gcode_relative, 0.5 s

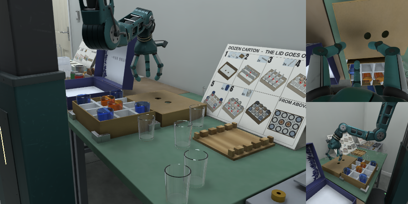R 443 149 137, 7 -3 -100, -72 -69 -3, 65, tips 0 -40 153, 36 21 153, -36 21 153. Base. Camera -367 -672 363, 69 67 -28, 70 -72 0

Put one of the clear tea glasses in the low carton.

G91 G1 X85.6 Y-40.1 Z4.5 A-0.7 B-2.7 C-11.7 S64.9
